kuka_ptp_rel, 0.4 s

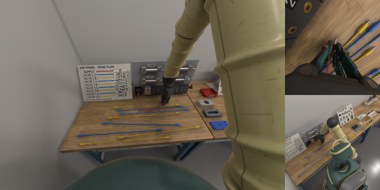R joints 141 -12 4 113 7 -26 56, 684 -123 38, 4 -5 -100, -79 -62 0, 12. Torso joints 555. Head 6 43. Camera 132 8 609, 73 7 -68, 10 -100 0

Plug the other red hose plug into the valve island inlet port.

PTP_REL {A1 2.99, A2 -2.18, A3 -0.54, A4 4.42, A5 5.73, A6 0.87, A7 7.30}
GRIP(8.0)
